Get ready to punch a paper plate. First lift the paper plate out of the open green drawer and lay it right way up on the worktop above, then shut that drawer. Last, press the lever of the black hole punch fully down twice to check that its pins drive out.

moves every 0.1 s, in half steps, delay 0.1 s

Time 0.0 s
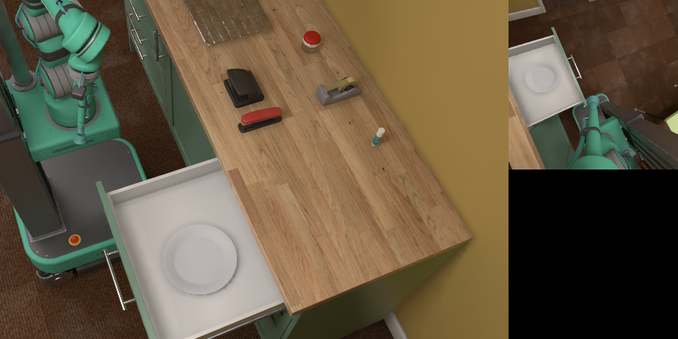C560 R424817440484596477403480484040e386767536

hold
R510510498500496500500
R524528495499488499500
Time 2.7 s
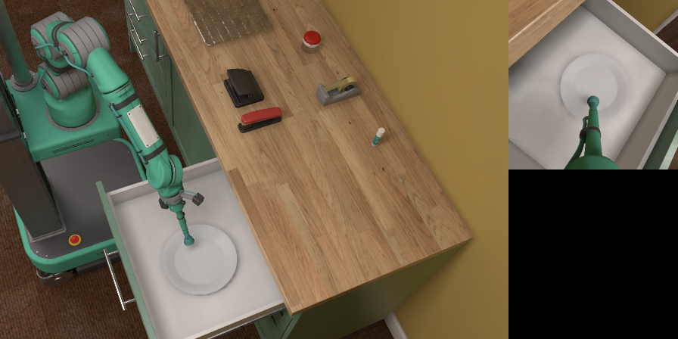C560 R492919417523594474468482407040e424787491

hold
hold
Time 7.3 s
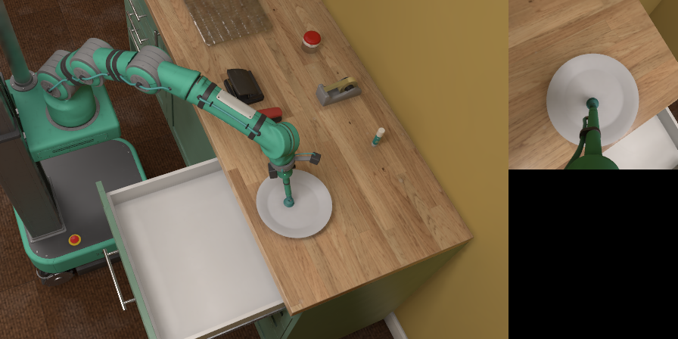C560 R567895439524596488504487401000e464809491

R500520500
R500512500
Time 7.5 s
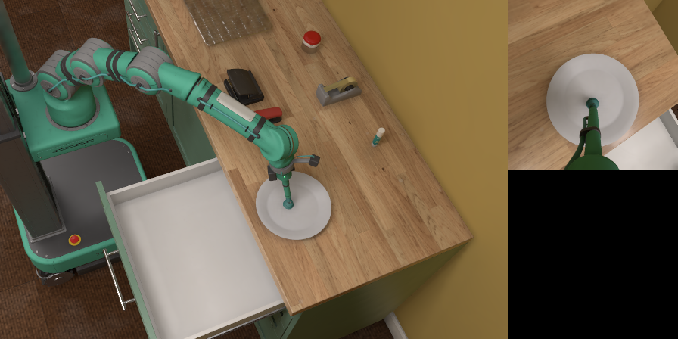C560 R567897439524596488504487401000e464810491

hold
R503506500498500496500
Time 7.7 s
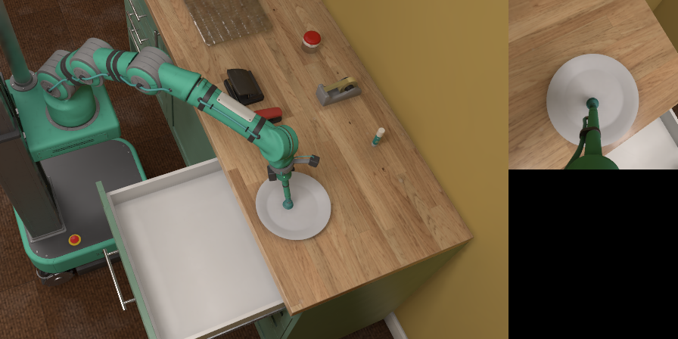C560 R567897439524596488504487401000e464810491

hold
hold
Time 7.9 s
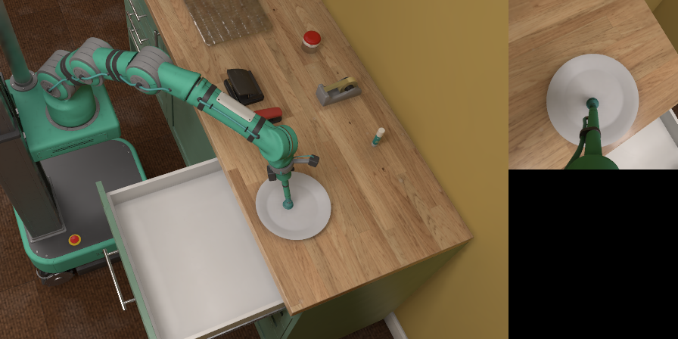C560 R567897439525596488504486401000e464809491

R501506499500500500530
R501504499
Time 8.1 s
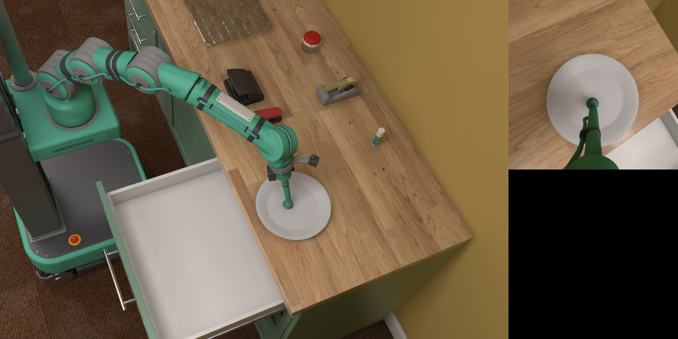C560 R567897439524596488504487401000e464809491

R501500499
R500492500
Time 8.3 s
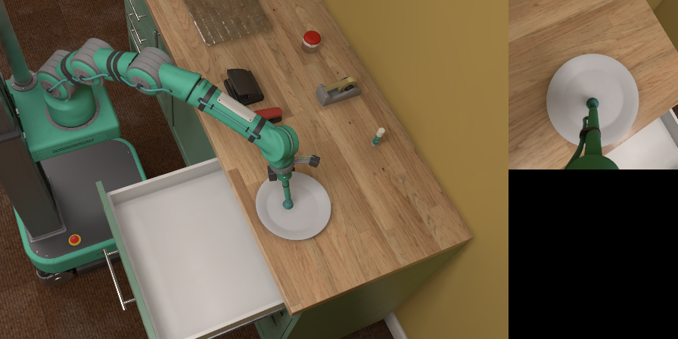C560 R567897439524596488504487401040e464810490

R494470503500502497500
R485452505500504497500
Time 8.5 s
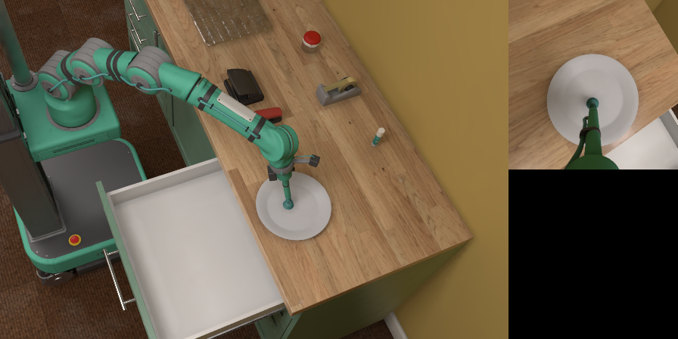C560 R567897439524596488504487401040e463809491

R461440504498506496500
R436444501500506497500
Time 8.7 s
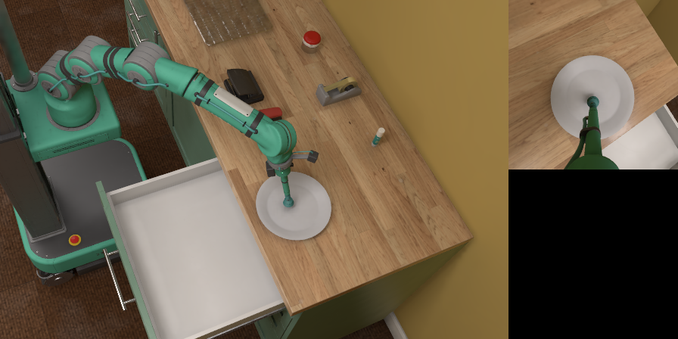C560 R565891439525596487502486401040e461806492

R419464496500506497500
R412492492500506500500
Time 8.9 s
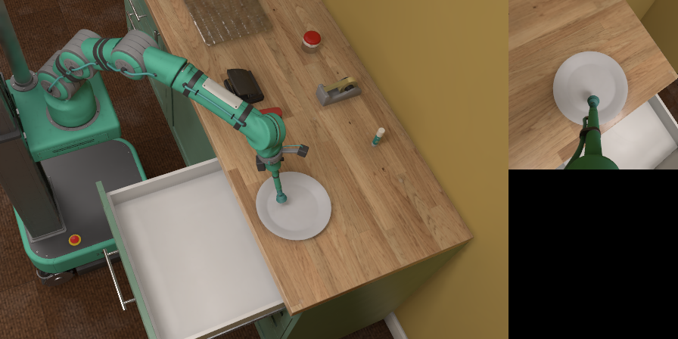C560 R557885439527595486499486401040e454798494

R405500488500508500500
R399504485501508499500
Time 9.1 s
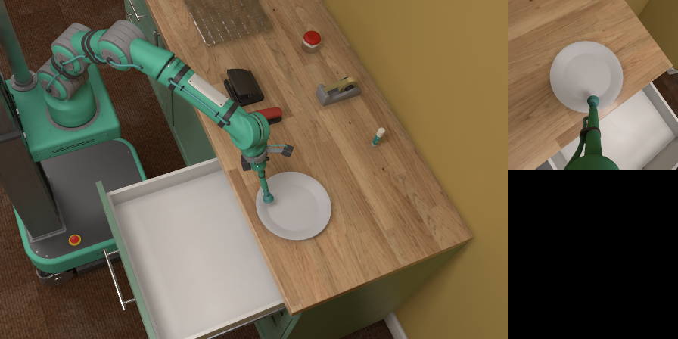C560 R547885438527595486497486401040e447792496

R395504487500508497500
R395506487500508497500
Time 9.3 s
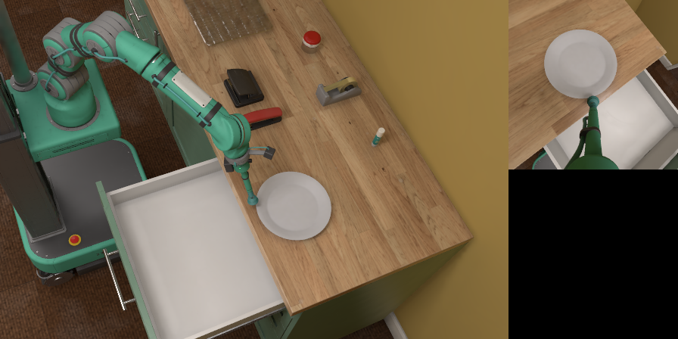C560 R538885437528595485494486401040e438787497

R396506485500508500500
R396506485500508500500
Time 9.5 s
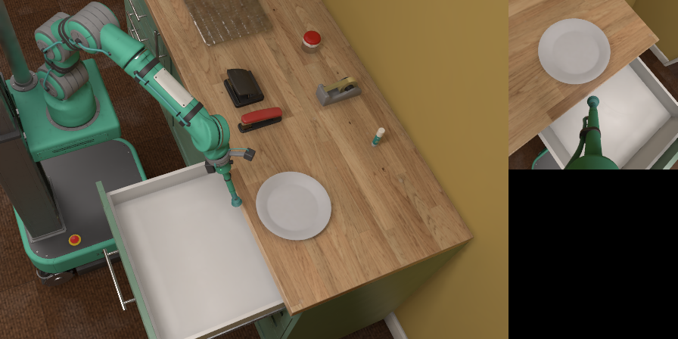C560 R523887435529594484490486401040e430782500

R398506486500508500500
R395506487500508500500
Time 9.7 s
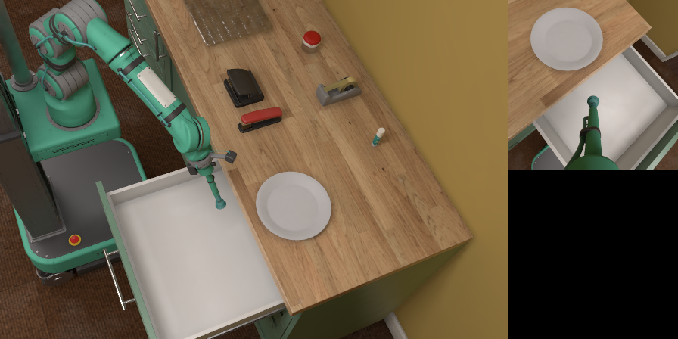C560 R512887433530594483487486402040e422779502

R396506485501508499500
R396506485501508499500
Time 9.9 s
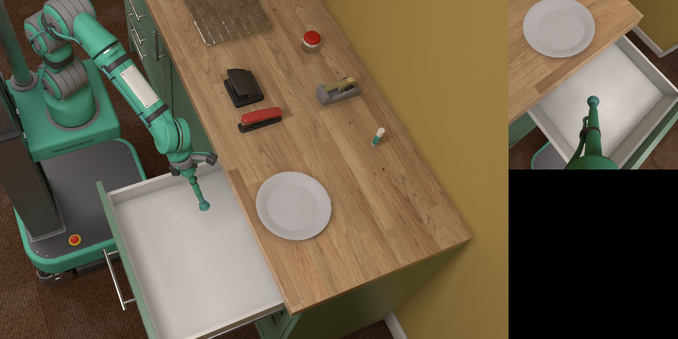C560 R500888431530594482484486402040e415777505

R396506485500508500500
R396506488500508500500
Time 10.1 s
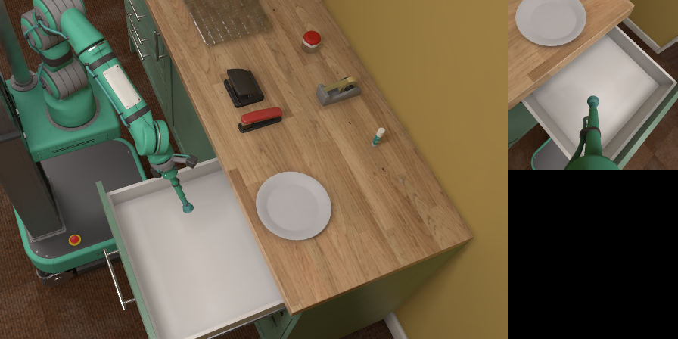C560 R488889429531593481481487403040e409775508

R396506485500508500500e460488525
R396506485500508500500e465490525
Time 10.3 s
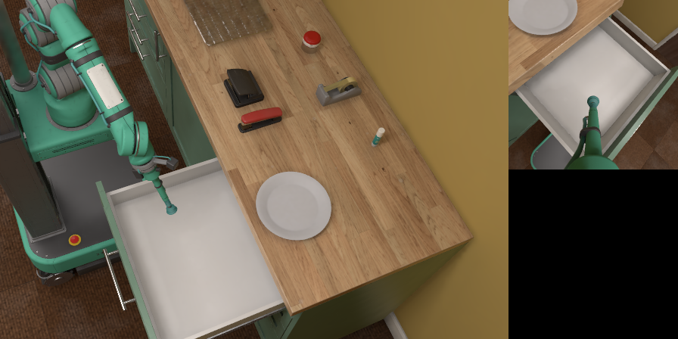C560 R476890428531593480478487403040e404774511

R396508485500508500500e468494525
R396508485500508500500e472496524
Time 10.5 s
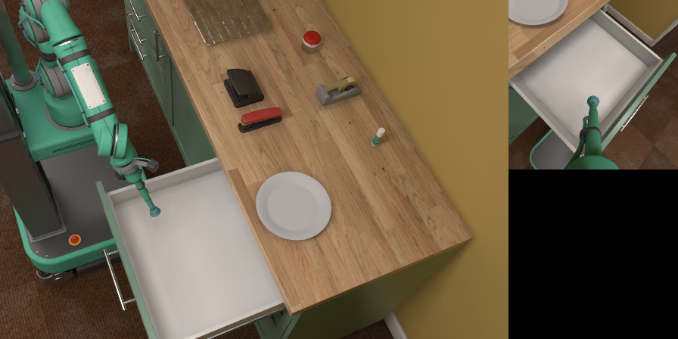C560 R468890426532593480475487404040e399773514

R396508485500508500500e477498522
R398510486500508500500e481500518
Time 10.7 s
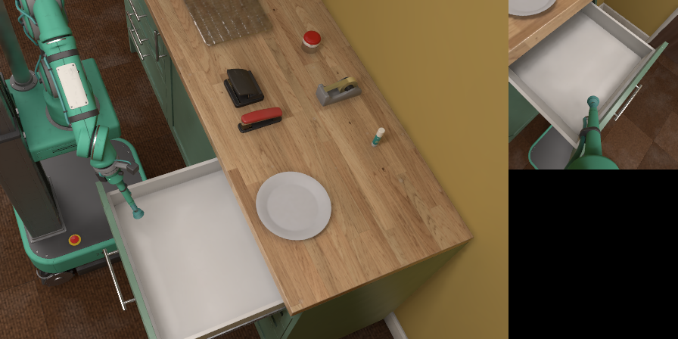C560 R453892424532592479472488405040e396773517

R402524488500508500500e488502507
R408540487500510500500e494504492
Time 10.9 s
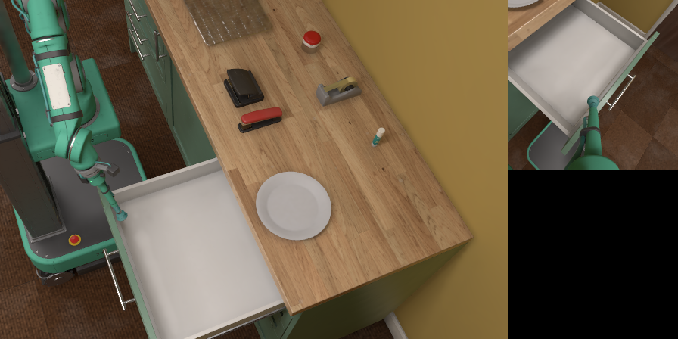C560 R442893423533592477469488406040e394773519

R425564490500510500500
R446582493499508499500
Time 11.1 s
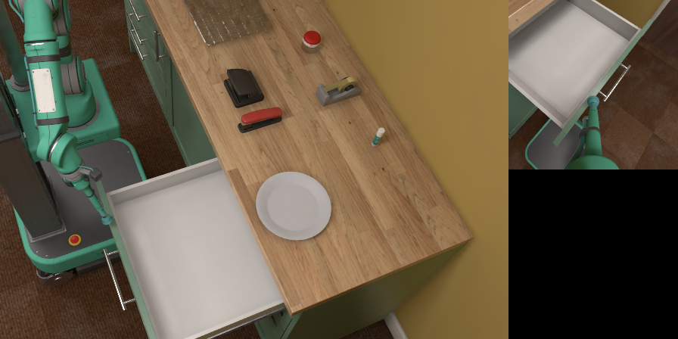C560 R434897422533592477466489407040e393774518

R469594498499508499500
R487596502500508500500
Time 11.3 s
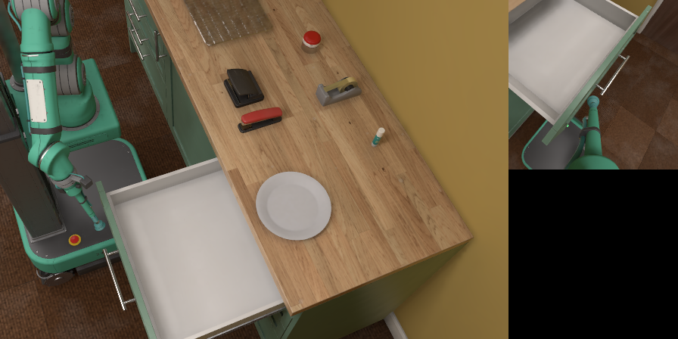C560 R427909421534591476463489408040e393776514

R500584503500508500500
R503562503497506500500
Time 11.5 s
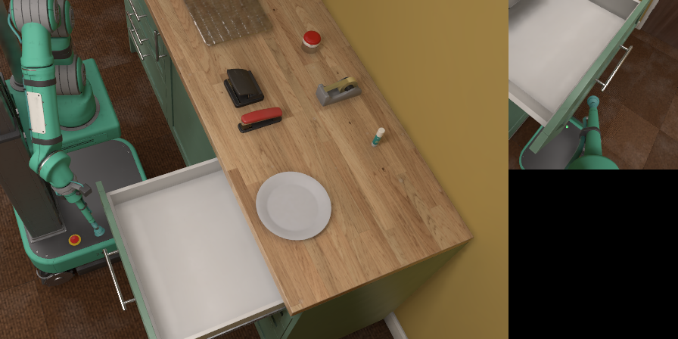C560 R426917421533591476461490409040e394779507

R503534503
R501512501
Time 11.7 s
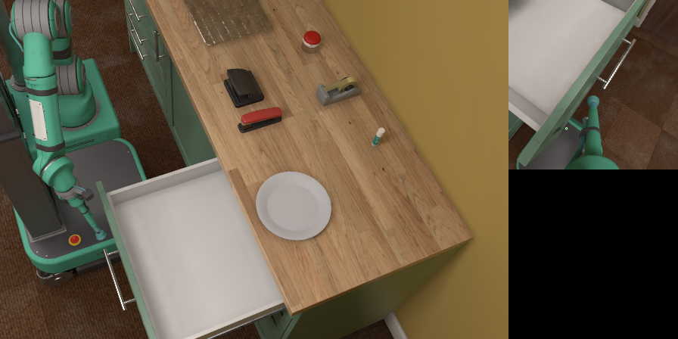C560 R426926421533591474458490410040e394782503

hold
hold
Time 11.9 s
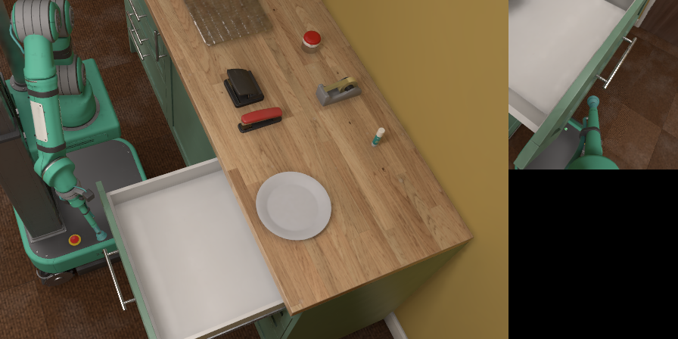C560 R426927421533591474458489410040e394783503

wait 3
R503498500
hold
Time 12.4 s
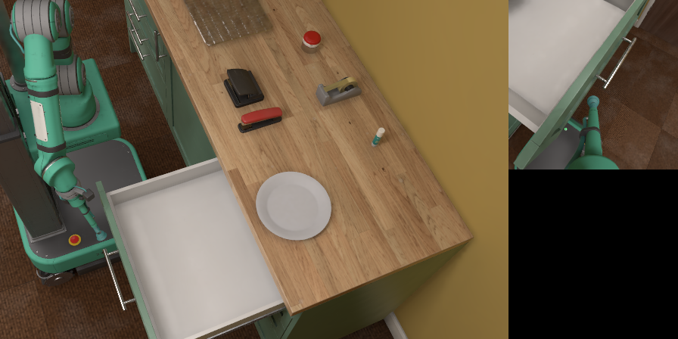C560 R426926421533591474458489410040e394783503

hold
R517498508501498499500
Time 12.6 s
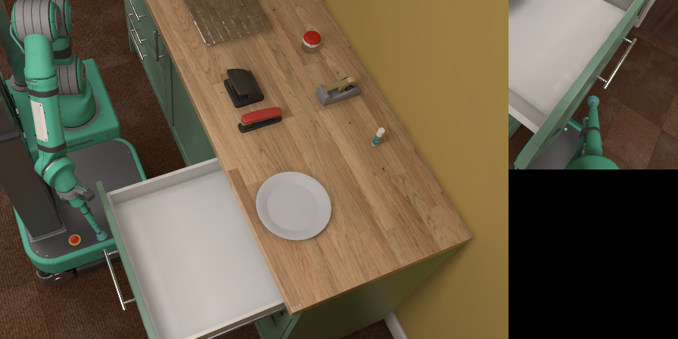C560 R426926421533591474458489410040e394783503

R534498516503494497500
R543500518500492497500
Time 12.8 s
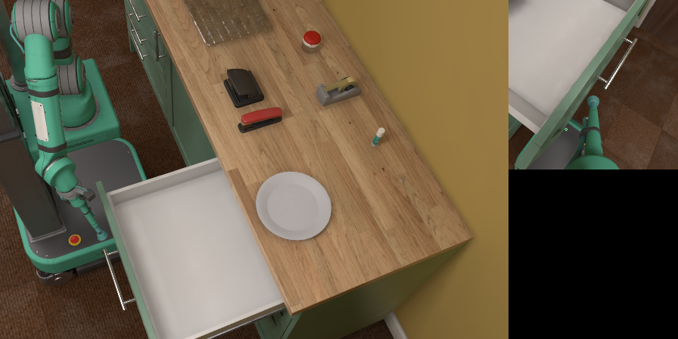C560 R427926421533591474458489410040e395783503

R547500520500492497500
R560498526501490496500
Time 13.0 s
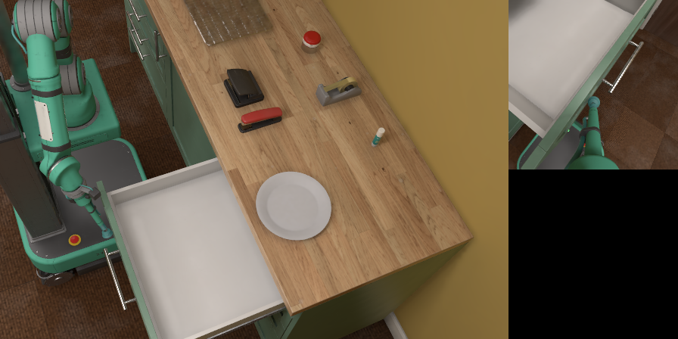C560 R431926423534591475461490409040e396783503

R576500533503488494500
R588500538503484494500
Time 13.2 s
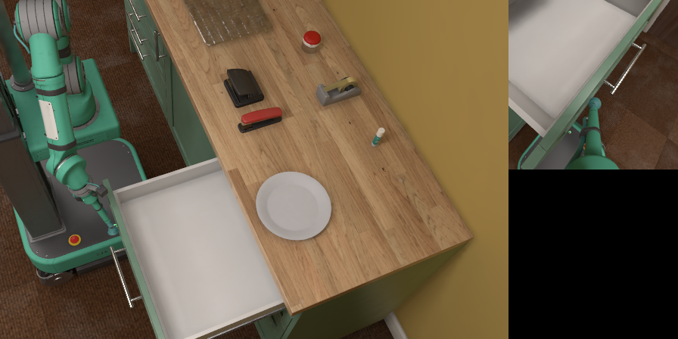C560 R436926425536590476464490407040e397783504

R593500541503482494500
R596500544504482493500
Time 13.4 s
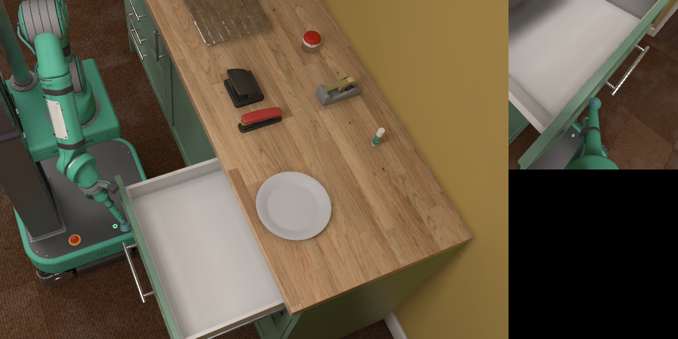C560 R447926430540589480470492405040e399784504

R596500544504484493500
R595500542504484493500
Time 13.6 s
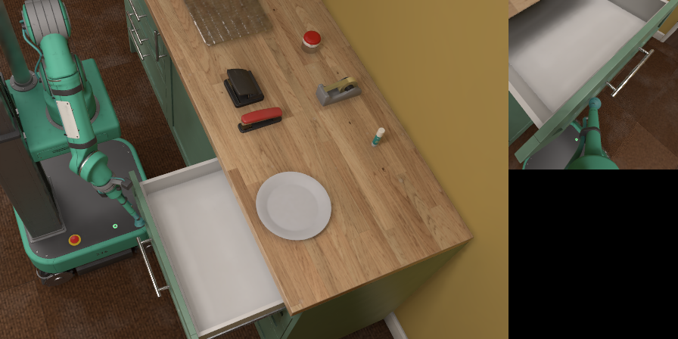C560 R458926435543589484476494403040e401784504

R595500542501482493500
R595500542501482493500
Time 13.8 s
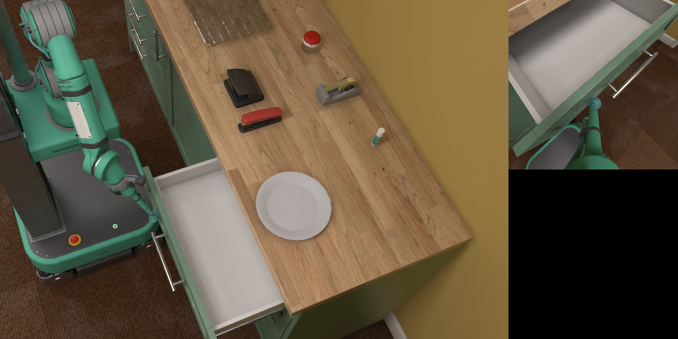C560 R466926438546588487480495402040e404785503

R596498544504482493500
R596498544504484493500
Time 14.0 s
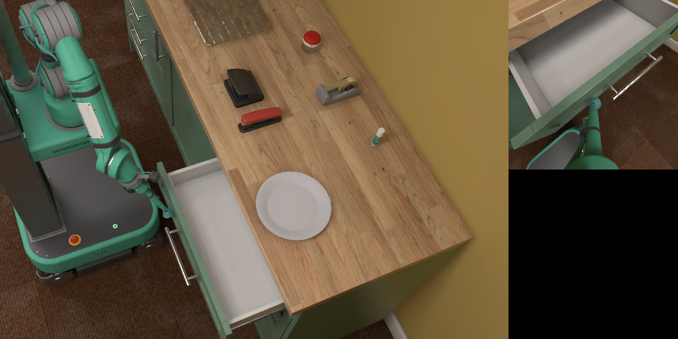C560 R479926444549587491489496401040e408786502

R593500544503484491500
R593500544503482491500
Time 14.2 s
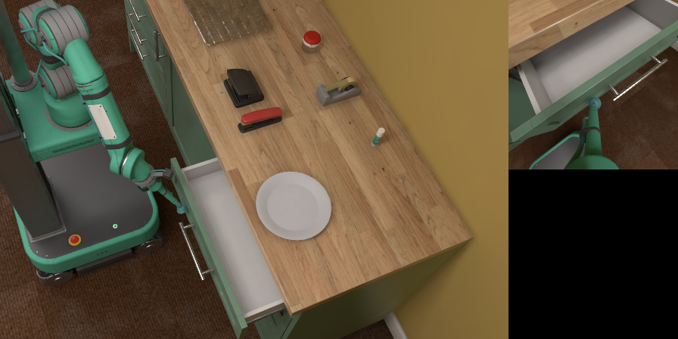C560 R489926448551586496495498400040e412787501

R593498541503484491500
R592496539501490493500
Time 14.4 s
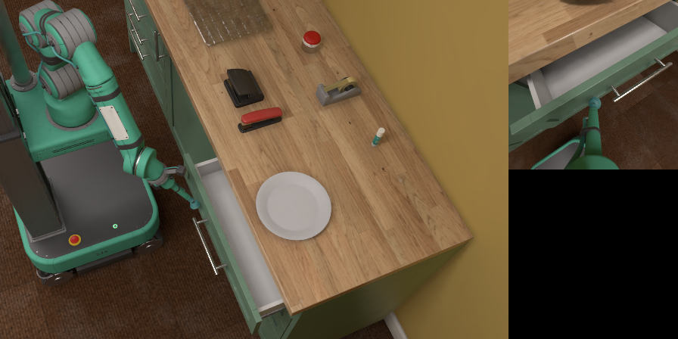C560 R499927453553585501502499400040e416789500

R583496537500494497500
R569496529
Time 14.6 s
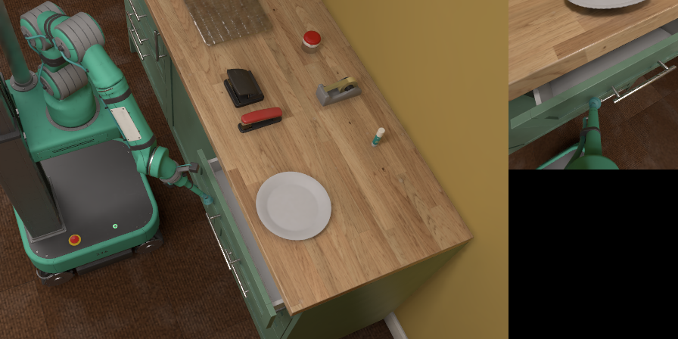C560 R507927456555583503506500400040e421791499

R553498522
R536498514
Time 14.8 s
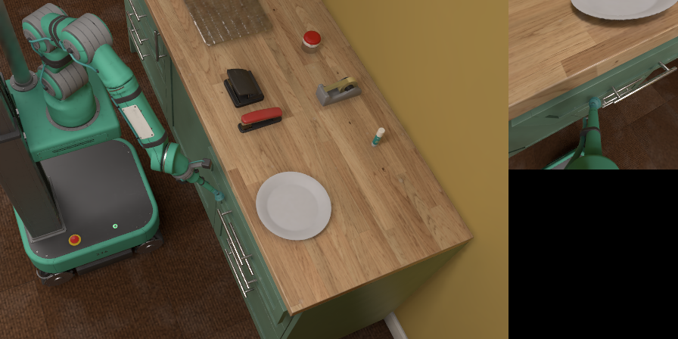C560 R518926461555583504508500400040e425792499

R523498511
R519498509
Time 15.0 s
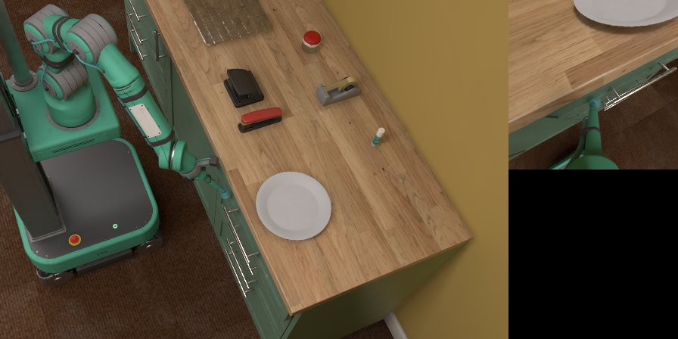C560 R522926463555583504507500400040e427792499

R519496506
R519496506
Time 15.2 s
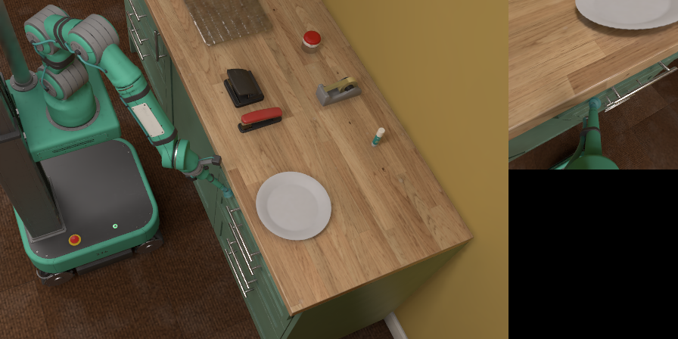C560 R524927464555583504507500400040e428793500

R516498507
hold
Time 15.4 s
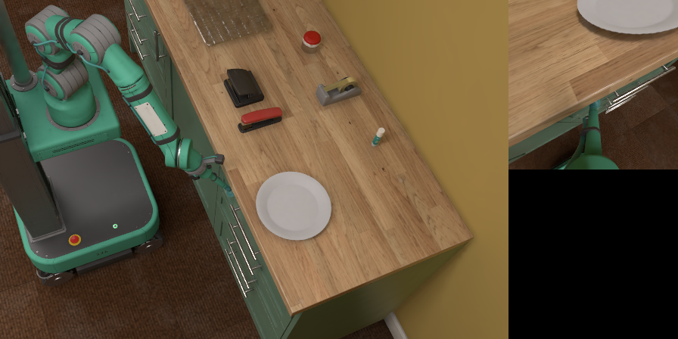C560 R526926464555583504507500400040e429793500

R501498501
hold
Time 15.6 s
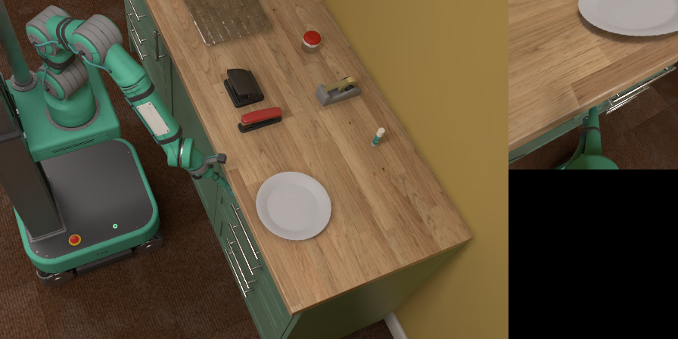C560 R527926465555583504507500400040e430793500

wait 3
R497500500
hold
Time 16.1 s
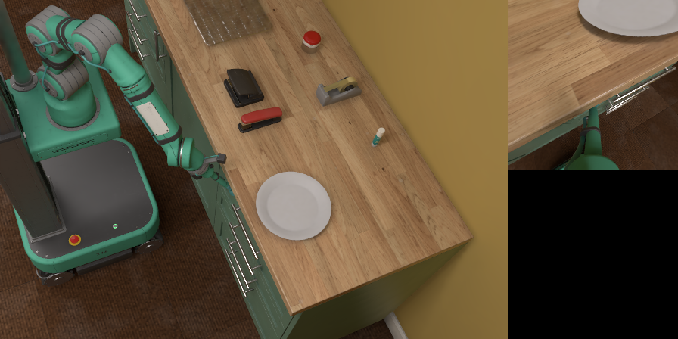C560 R527926465556583504507500400040e430793500

hold
hold
R483480498
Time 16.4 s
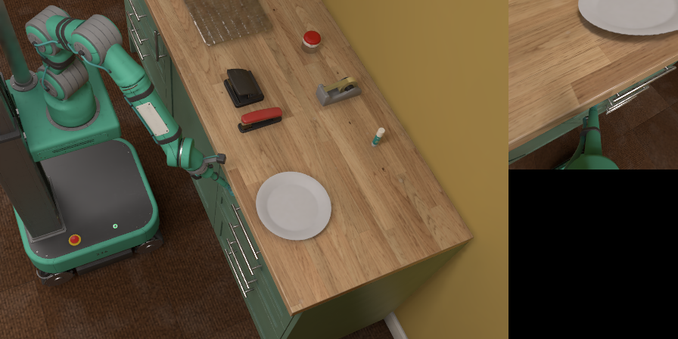C560 R527926465556583504507500400040e430793500

R464460494
R449440490
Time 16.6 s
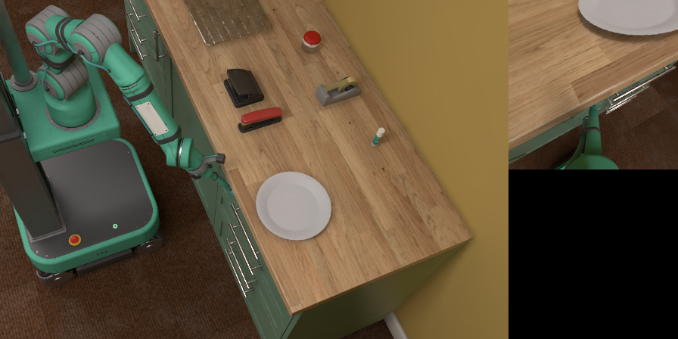C560 R525925465556583504507500400040e428792500

R442428492
R446418496496494504500
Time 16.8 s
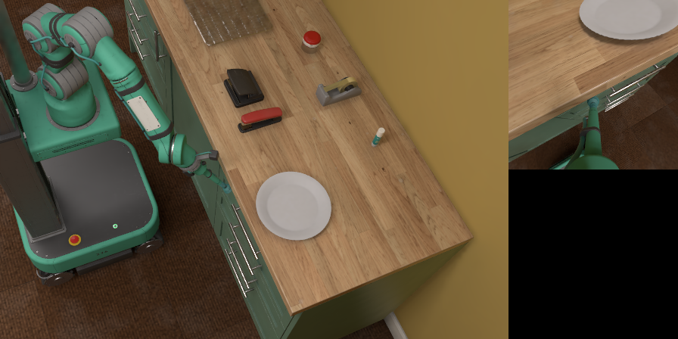C560 R521921464556583504507500400040e423788503

R459414503489488509500
R475414509483484512500
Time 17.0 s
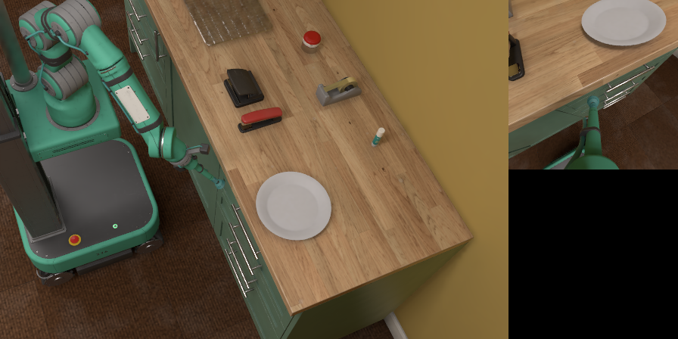C560 R514909463556583503509498400040e416782507

R488416516479478516500
R495418520478476518500
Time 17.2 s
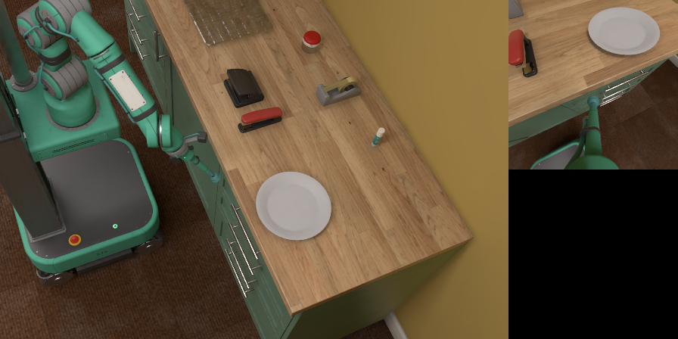C560 R510900464552585501515492401040e410777512

R501418525476476516500
R503422535476476516500
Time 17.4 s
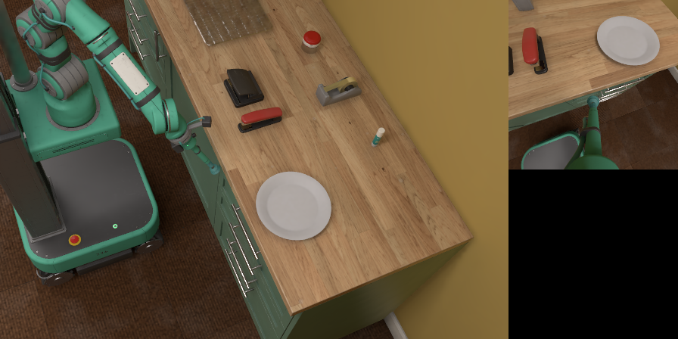C560 R510891466547588498524485404040e407774516

R506428547478476515500
R509436561483476512500
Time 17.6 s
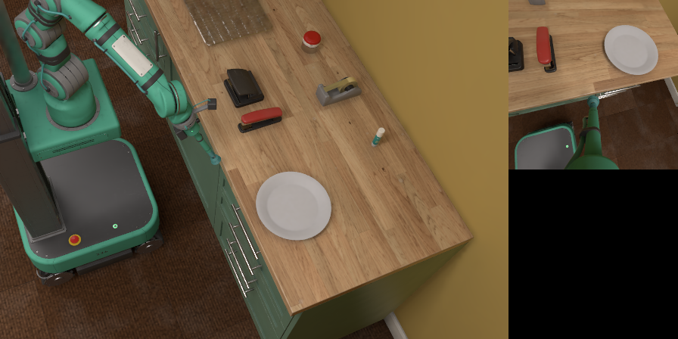C560 R510882470542590493534477409040e403771520

R511444576490476507500
R516460589494474503500
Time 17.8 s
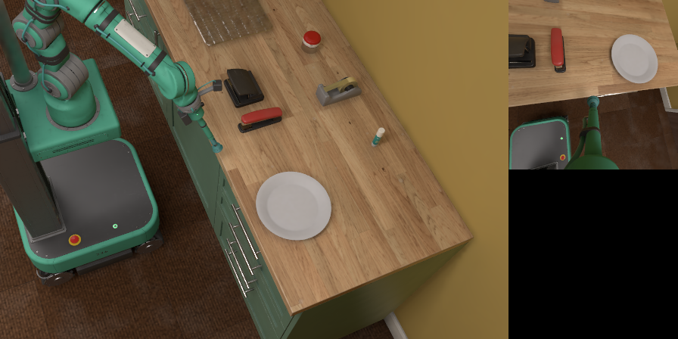C560 R511875476539592490543472414040e400770523

R520474598496472502500
R522486603496472502500
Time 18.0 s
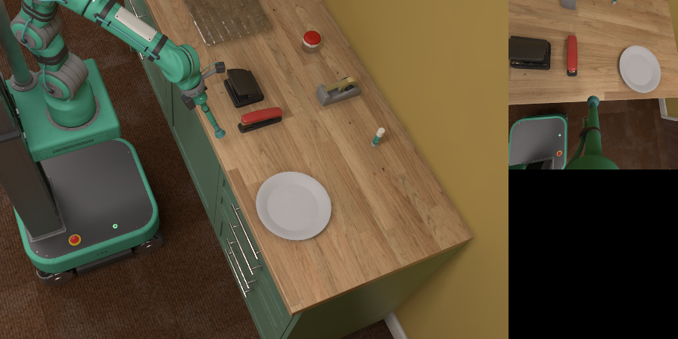C560 R513870486539592491551470419040e397770525

R520490604497474500500
R522494605500474500500
